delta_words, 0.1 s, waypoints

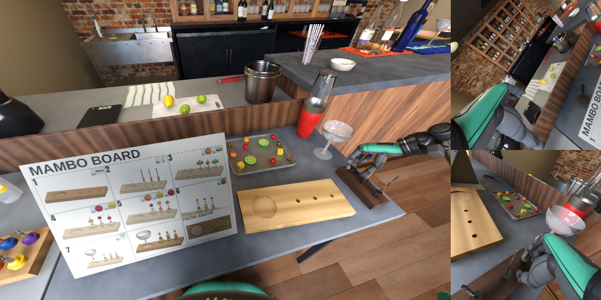R 474 465 370, -24 95 -19, -70 -4 71, 17, tips 15 24 125, 15 69 125, 6 43 75, -9 40 66, -22 39 60. L -422 58 217, -10 93 35, -28 31 -91, 96, tips 15 12 123, 21 -106 124, 4 -106 125, -13 -107 122, -28 -104 102. Base. Head 0 42. Camera 512, 0 70 71, 100 0 0

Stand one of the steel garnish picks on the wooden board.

R left 3 up 1 away 2 tipaway 0 open 1t500501500i500500500m501500500r500500500l500500500 L right 0 tipaway 0 B500501500 E499499
